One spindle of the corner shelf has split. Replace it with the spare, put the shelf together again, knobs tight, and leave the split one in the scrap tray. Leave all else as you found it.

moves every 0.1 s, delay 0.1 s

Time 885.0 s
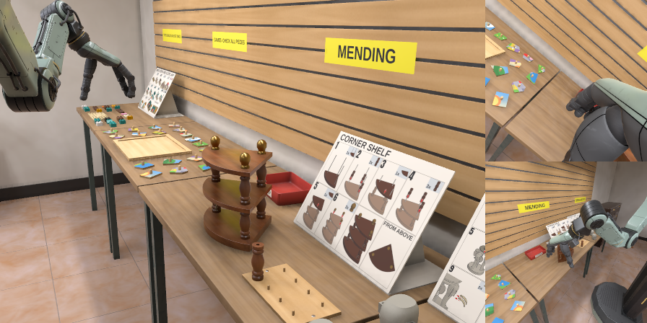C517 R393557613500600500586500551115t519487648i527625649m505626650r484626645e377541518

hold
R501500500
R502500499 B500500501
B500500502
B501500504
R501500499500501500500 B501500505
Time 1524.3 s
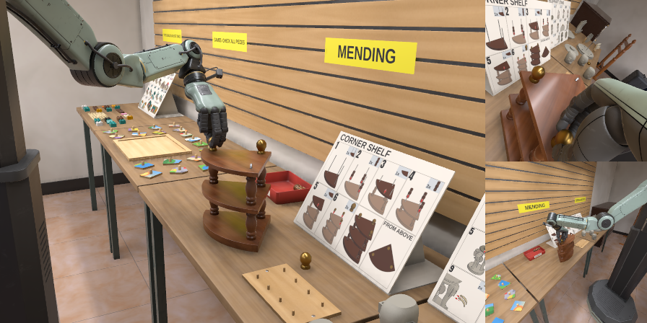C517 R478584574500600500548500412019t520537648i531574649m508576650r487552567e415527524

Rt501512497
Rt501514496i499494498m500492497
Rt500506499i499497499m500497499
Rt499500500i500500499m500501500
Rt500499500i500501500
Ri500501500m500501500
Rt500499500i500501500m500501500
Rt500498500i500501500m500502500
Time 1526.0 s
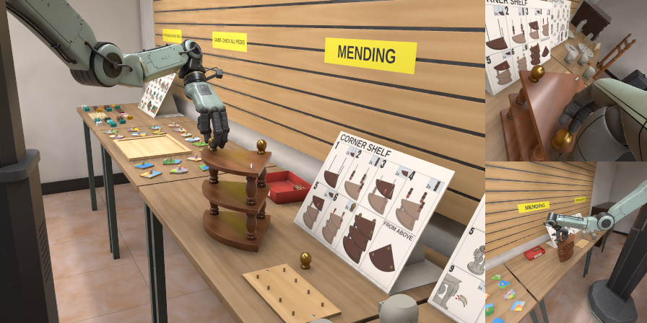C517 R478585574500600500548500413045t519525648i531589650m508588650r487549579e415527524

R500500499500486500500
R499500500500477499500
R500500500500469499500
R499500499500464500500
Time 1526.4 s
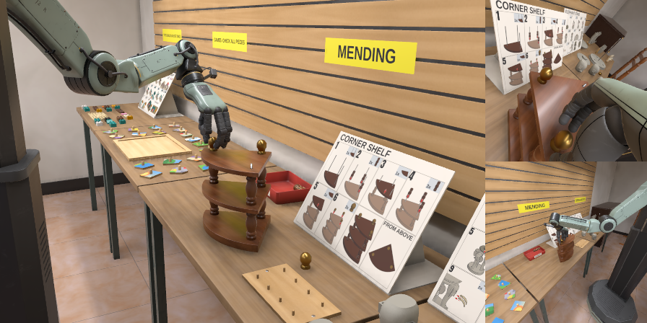C517 R478585573500600500566500425045t519524648i531589650m508588650r487549580e412533519

R499500499500463500500
R500500500501463499500
R500501500501463500500
R500501499500463500500
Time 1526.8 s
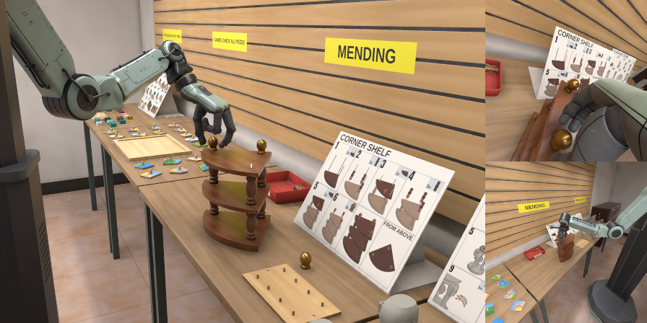C517 R478584573500600500596500471045t519524648i531589650m508588650r487549580e405544505

R500500499501463499500
R500500500501465500500
R500500500501466500500
R500500500501466500500
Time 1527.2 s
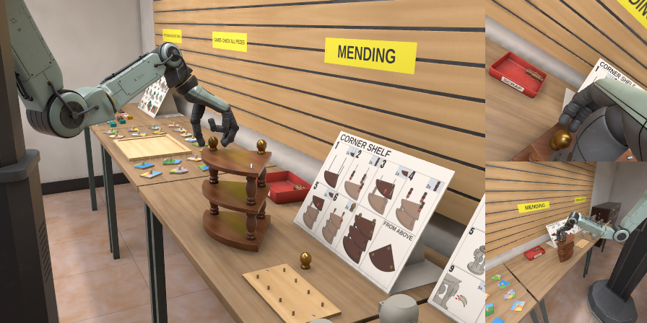C517 R478584573500600499596500527045t519524648i531589650m508588650r487549580e402550493

R500500500501467500500
R500501500501468501500
R501500500501469501500
R501500500501468501500
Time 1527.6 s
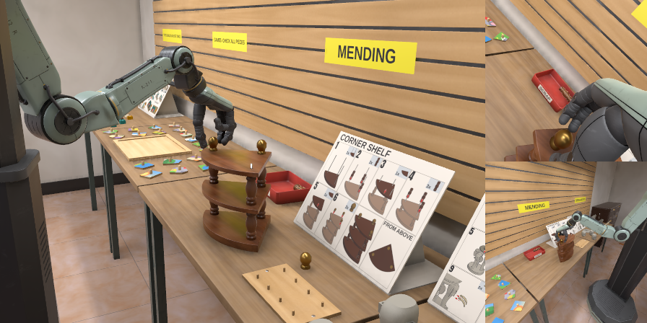C517 R477585573500600500570500571045t519524648i531589650m508588650r487549580e403551488

R500500500500467501500
R500500500500467501500
R500500500501466501500
R500500500501464501500
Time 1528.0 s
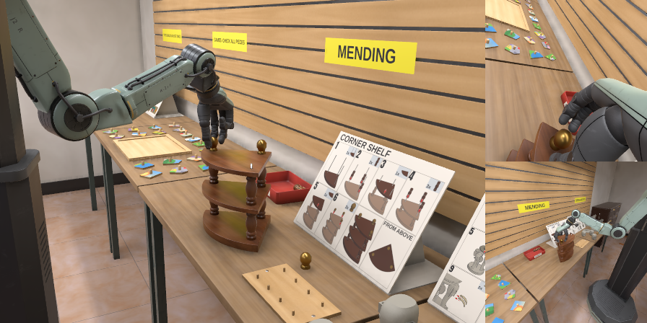C517 R477584573501600500527500596045t519524648i531589650m508588650r487549580e411549489

R501500500500463501500
R501500500499463501500
R500499500500463501500
R500499501500463502500
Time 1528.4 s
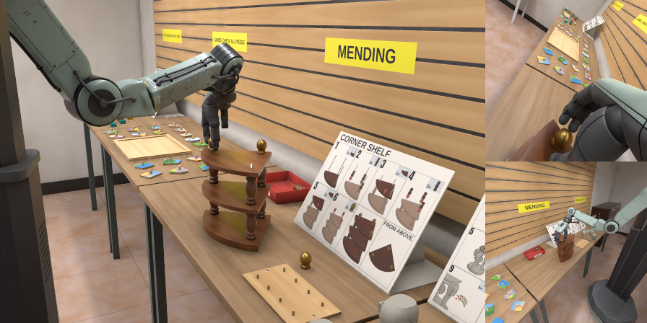C517 R478585573501600500471500596045t519524648i531589650m508588650r487549580e423542494

R500499500499464502500
R500499500499465501500
R499499500500467500500
R499499500499470500500
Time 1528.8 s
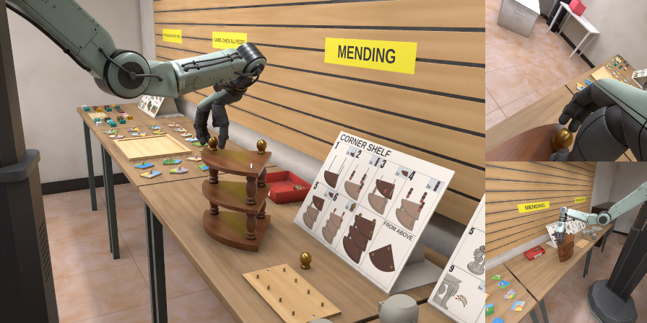C517 R478585573500600500425500566045t519524648i531589650m508588650r487549580e436528505

R500499500499473500500
R500498500500476500500
R500499500500481500500
R500499500499489500500
